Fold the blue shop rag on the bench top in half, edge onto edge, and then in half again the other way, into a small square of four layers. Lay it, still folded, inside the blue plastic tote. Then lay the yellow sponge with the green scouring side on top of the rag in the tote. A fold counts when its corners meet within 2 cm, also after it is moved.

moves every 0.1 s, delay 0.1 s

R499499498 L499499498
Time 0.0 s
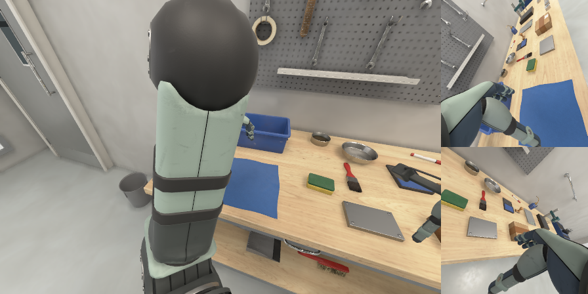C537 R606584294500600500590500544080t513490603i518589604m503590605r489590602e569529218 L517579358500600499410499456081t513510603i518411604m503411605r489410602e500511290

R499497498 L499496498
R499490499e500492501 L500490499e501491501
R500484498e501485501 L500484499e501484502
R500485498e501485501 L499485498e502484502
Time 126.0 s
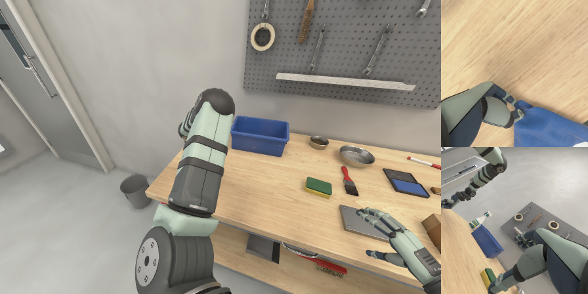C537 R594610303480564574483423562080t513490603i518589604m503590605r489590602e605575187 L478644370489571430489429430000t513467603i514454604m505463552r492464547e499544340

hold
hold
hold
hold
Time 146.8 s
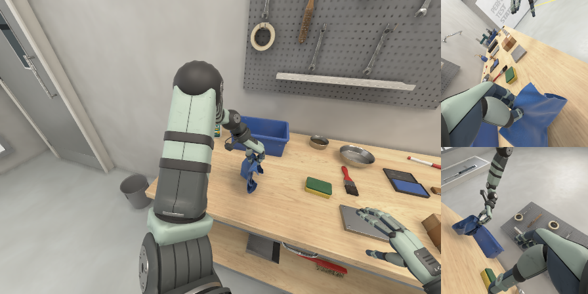C537 R594610303480564574483424562080t513490603i518589604m503590605r489590602e605575187 L535616374500600500401500512001t512465602i517452605m503452604r489455603e493528328

hold
hold
hold
hold
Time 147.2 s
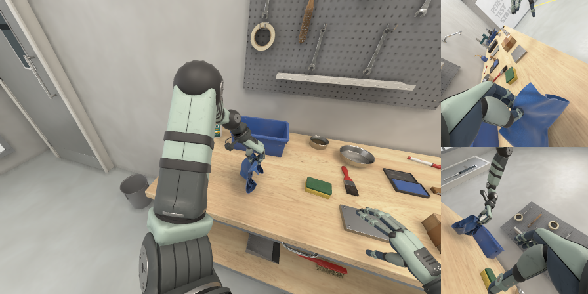C537 R594610303480564574483424562080t513490603i518589604m503590605r489590602e605575187 L535616373500600500401500512001t512465602i517452605m503452604r489455603e493528328

hold
hold
hold
hold
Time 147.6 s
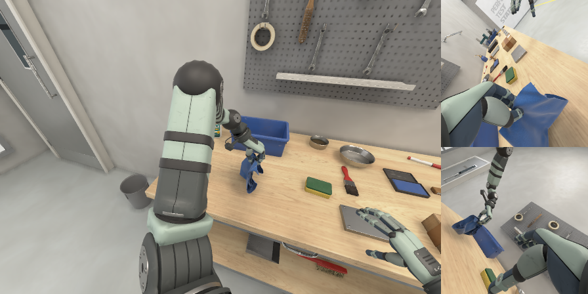C537 R594610303480564574483424562080t513490603i518589604m503590605r489590602e605575187 L535616374500600500401500512001t512465602i517452605m503452604r489455603e493528328

L514499497
L529499495
L536499495
L536498495
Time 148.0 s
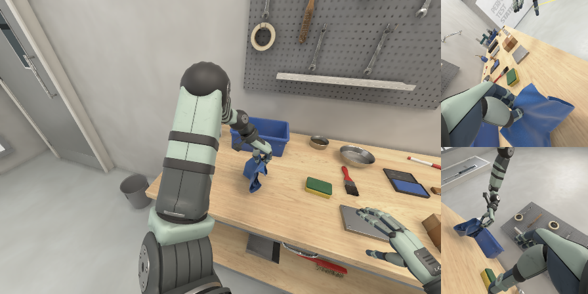C537 R594610303480564574483424562080t513490603i518589604m503590605r489590602e605575187 L544616373500600500401500512001t512465602i517452605m503452604r489455603e496529328

L534498495
L534498494
L535498494
L535498495
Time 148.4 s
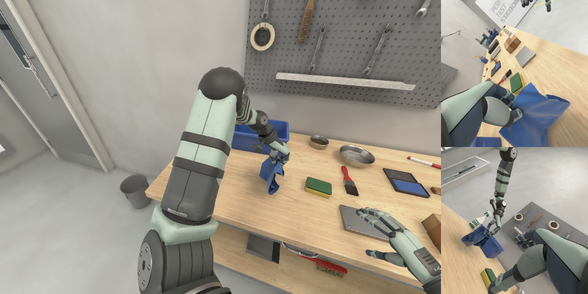C537 R594610303480564574483424562080t513490603i518589604m503590605r489590602e605575187 L559616371499600500401499512001t512465602i517452605m503452604r489455603e503531328

L535498495
L532498494
L519498496500500499500
L504500498
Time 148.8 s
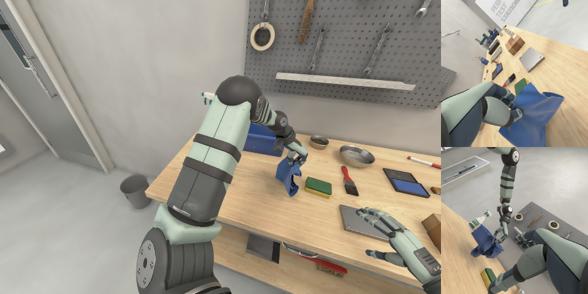C537 R594610303480564574483424562080t513490603i518589604m503590605r489590602e605575187 L574615369499600500401499512001t512465602i517452605m503452604r489455603e511534328

L491507497501498498500
L482514496500497497500
L479515495500497496500
L477515496500497496500
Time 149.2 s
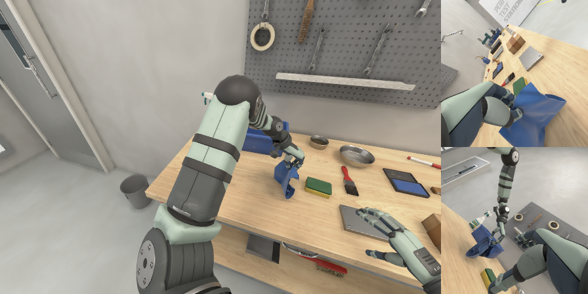C537 R594610303480564574483423562080t513490603i518589604m503590605r489590602e605575187 L570620369503600500400503509001t512465602i517452605m503452604r489455603e510534328

L475512495500497496500
L475509494500497496500
L474508494500497495500
L473508495499497494500
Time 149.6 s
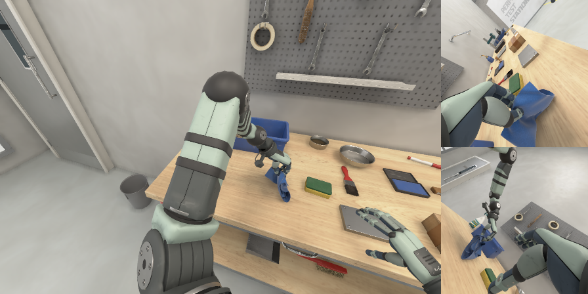C537 R594610303480564574483424562080t513490603i518589604m503590605r489590602e605575187 L561625367508600500400508505000t512465602i517452605m503452604r489455603e505533329

L473508495499497494500
L474508494500497495500
L474508494500496495500
L475508494500496494500
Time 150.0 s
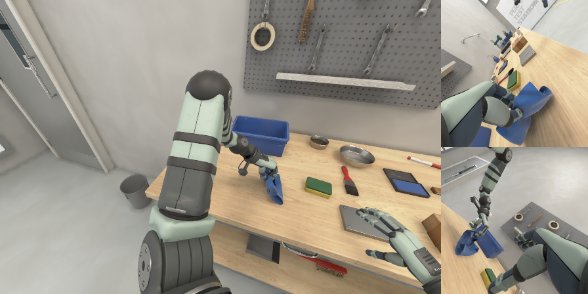C537 R594610303480564574483424562080t513490603i518589604m503590605r489590602e605575187 L549629365518598500402518499000t512465602i517452605m503452604r489455603e497533332

L474510494500496493500
L475510494500495493500
L475511495501495493500
L475512495501496494500
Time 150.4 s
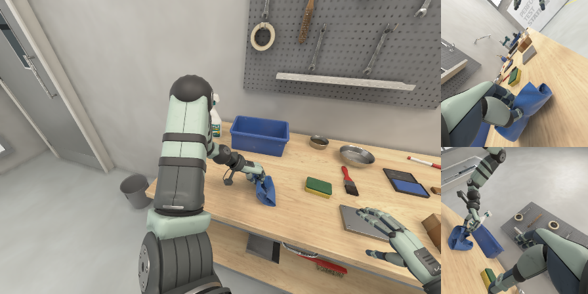C537 R594610303480564574483424562080t513490603i518589604m503590605r489590602e605575187 L538633363529596502405529492000t512465602i517452605m503452604r489455603e488536336

L476513494501497494500e484518513
L477513494501497493500e488521514
L477514495501498494500e486523513
L478514495500499495500e483523511
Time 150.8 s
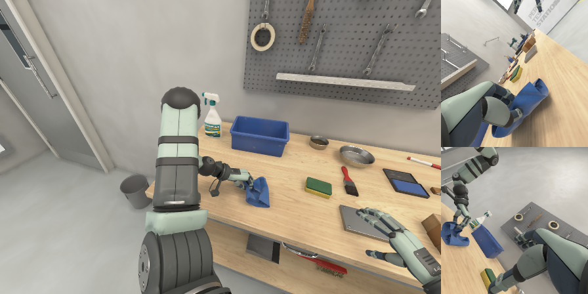C537 R594610303480564574483423562080t513490603i518589604m503590605r489590602e605575187 L528639361538592505408538488000t512465602i517452605m503452604r489455603e480544341

L486508496500499496500
hold
hold
hold
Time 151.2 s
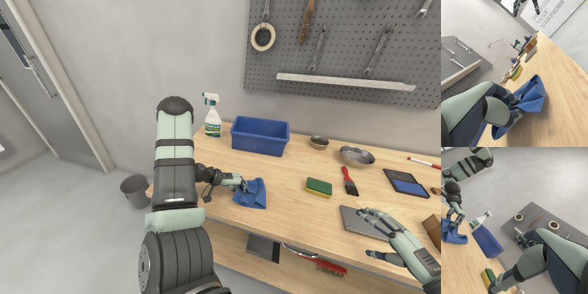C537 R594610303480564574483424562080t513490603i518589604m503590605r489590602e606575187 L524643360542591506410543487000t512464602i517452605m503452604r489455603e475550344

L500499499
hold
hold
hold
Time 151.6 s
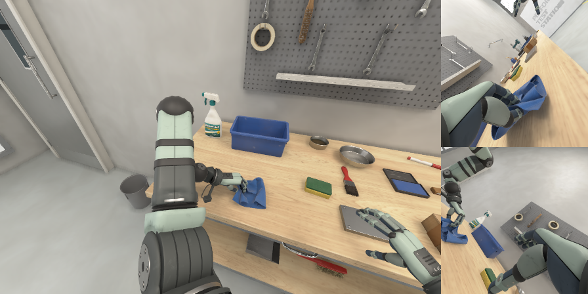C537 R594610303480564574483424562080t513490603i518589604m503590605r489590602e605575187 L523643361542591506410542487000t512464602i517452605m503452604r489455603e475550344

L498500499t502493498i500506498
L497502498t502499500i500503499m500500501r500497500
L496502498t501509502i500496501m500495501r500492500
L495501498t501508502i500497501m500497501r500494500
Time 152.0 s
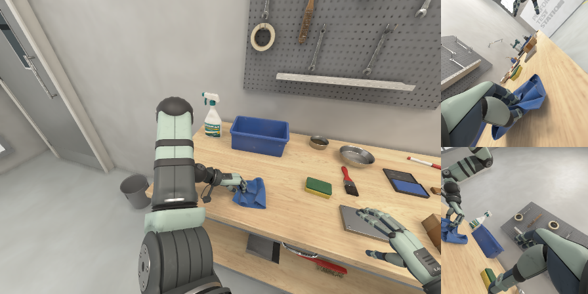C537 R594610303480564574483424562080t513490603i518589604m503590605r489590602e605575187 L523643360542591506410542487001t512465603i518452605m503451605r489454602e475550344

L495500498t500512502i500493501m500494501r500492500
L496498498500500501500t500504501i500498500m500499500r500498500
L498491498500500505500t500505500i500496500m500497500r500496500
L500484499499500508500t500506500i500494500m500494500r500494500
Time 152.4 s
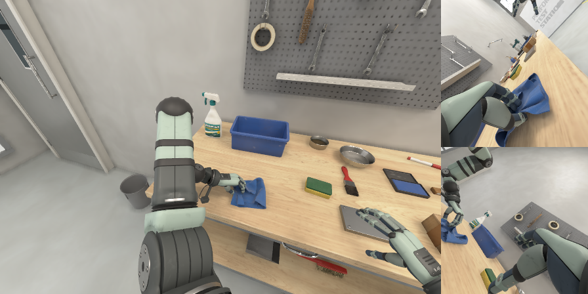C537 R594610303480564574483424562080t513490603i518589604m503590605r489590602e606575187 L521643360541591506410541487016t512475605i518447606m503447605r489446602e475551344

L501481500499500510500t500509500i500491500m500491500r500491500
L501481500499500511500t500510500i500490500m500489500r500489500
L503479503498500512500t500508500
L504477505498500513500
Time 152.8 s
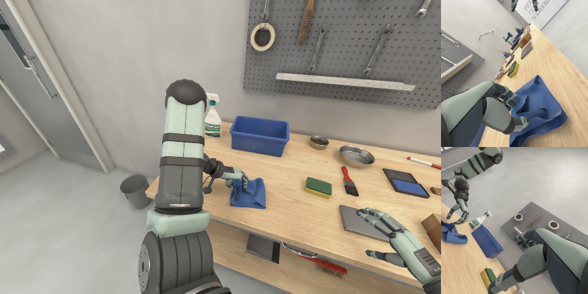C537 R594610303480564574483423562080t513490603i518589604m503590605r489590602e605575187 L521636361526597504404526486034t512484605i518437606m503437605r489437603e484539338

L504476507498500514500
L504478507499500514500
L503486504
L501495500500500502500
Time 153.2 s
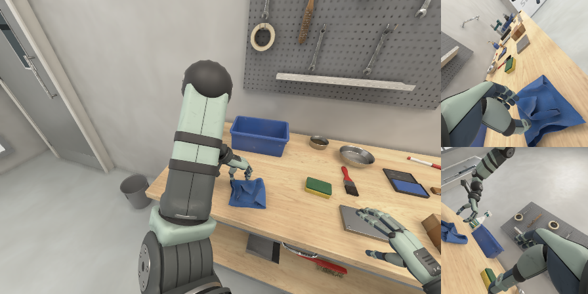C537 R594610303480564574483423562080t513490603i518589604m503590605r489590602e605575187 L522626364506600502401506486040t512487605i518435606m503434605r489434603e497528327

hold
L498499499500500500500
L501500499i500499500
L514503498504498497500t500504500i500495500m500496500r500496500
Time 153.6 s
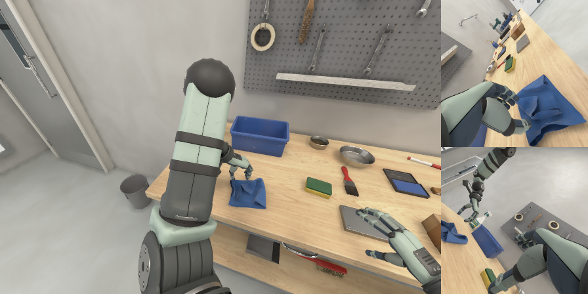C537 R594610303480564574483424562080t513490603i518589604m503590605r489590602e605575187 L522626364505600501401505486040t512487605i518435606m503434605r489434603e498527326

L526506498509496494500t500508500i500492500m500493500r500492500
L531508499511496493500t500511500i500490500m500490500r500490500
L532508499511496492500t500510500i500491500m500490500r500490500
L532508499511495492500
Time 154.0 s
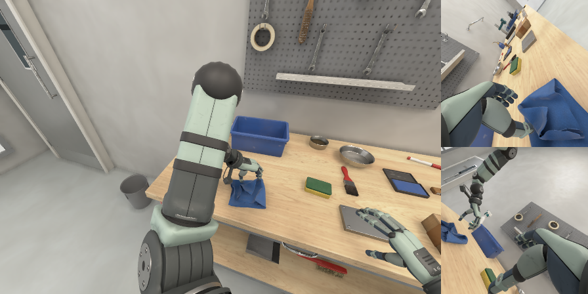C537 R594610303480564574483423562080t513490603i518589604m503590605r489590602e605575187 L534629365513598514403516482057t512495605i518426606m503426605r489425603e501529326

L531508499511495492500
L530509498511496493500
L527510498510496493500
L516512499
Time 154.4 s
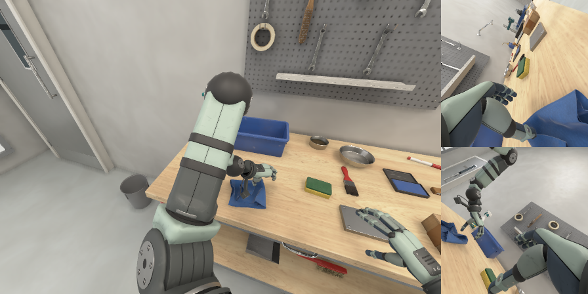C537 R594610303480564574483424562080t513490603i518589604m503590605r489590602e605575187 L548634365522592531407529479066t512500605i518422606m503421605r489421603e506533329

L505513500
L500514499
L497512499
L494507501
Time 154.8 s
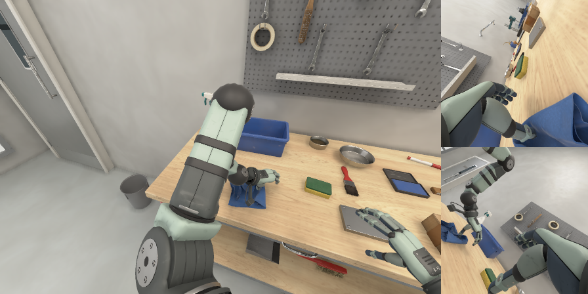C537 R594610303480564574483424562080t513490603i518589604m503590605r489590602e605575187 L551640366524591534408532479066t512500605i518422606m503421605r489421603e509540334

L490500503
L488494505
L489490507
L490488509
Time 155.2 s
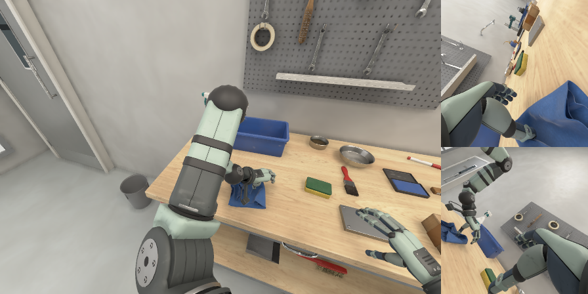C537 R594610303480564574483424562080t513490603i518589604m503590605r489590602e605575187 L547640368524591534408532479066t512500605i518422606m503421605r489421603e506541336

L490488511
L489492513
L489496514
L489500515
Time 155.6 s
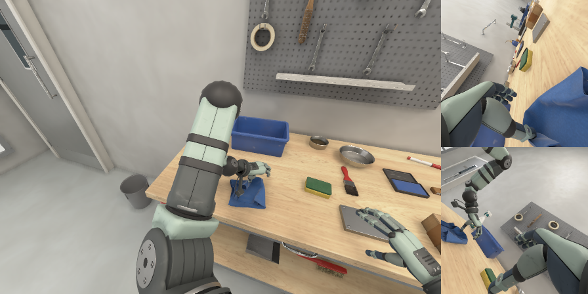C537 R594610303480564574483423562080t513490603i518589604m503590605r489590602e605575187 L543636374524591534408532479066t512500605i518422606m503421605r489421603e503539335

L490504515
L491507513
L491509511
L492510509
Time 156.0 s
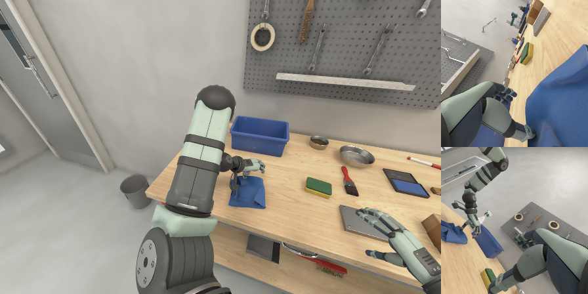C537 R594610303480564574483424562080t513490603i518589604m503590605r489590602e605575187 L539638380524591533408532479066t512500605i518422606m503421605r489421603e500542338

L493507506
L494494502
L496481498t500499500m500502500
L494477494498502502500t500496500i500503500m500505500r500504500
